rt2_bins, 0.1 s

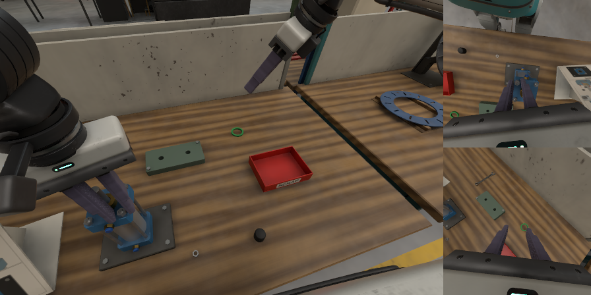R 566 -194 261, 35 35 -87, 71 -71 0, 50. L 313 131 192, 0 0 -100, -33 94 0, 21. Base. Camera 147 -16 499, 66 -14 -74, -20 -98 0

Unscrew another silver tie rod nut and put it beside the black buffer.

0 128 128 128 128 128 128 155 128 128 128 128 127 125 255 128 128 128
